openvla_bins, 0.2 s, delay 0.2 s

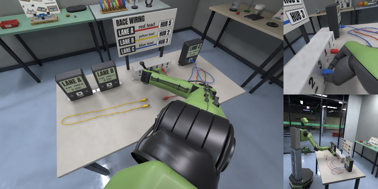R 78 -154 859, -23 -5 97, 93 -31 21, 3, tips 17 34 124, 16 59 126, 7 45 62, -10 43 55. Base. Head -54 52. Camera 634, 0 -62 -78

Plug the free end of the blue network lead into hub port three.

128 129 128 128 128 128 0 128 128 128 128 128 128 128 128 128 128 128 128 128 128 128 128 128
